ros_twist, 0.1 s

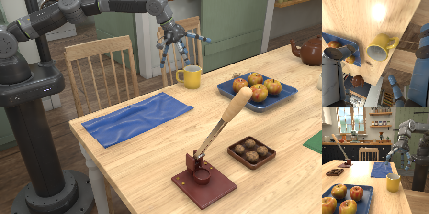R 455 640 148, 26 39 -88, -83 56 1, 111, tips 0 -64 147, 114 0 129, 0 63 147, -114 0 129. Camera 1381 -106 603, -72 47 -51, 56 82 -4

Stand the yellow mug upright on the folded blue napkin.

twist: {linear: {x: 0.019, y: 0.018, z: -0.102}, angular: {x: 0.00, y: 0.00, z: 0.00}}
gripper: {position: 0.111}
thumb: {thumb_x: 0.000, thumb_y: 0.000, thumb_z: 0.000}
index: {index_x: 0.000, index_y: 0.000, index_z: 0.000}
middle: {middle_x: 0.000, middle_y: 0.000, middle_z: 0.000}
ring: {ring_x: 0.000, ring_y: 0.000, ring_z: 0.000}
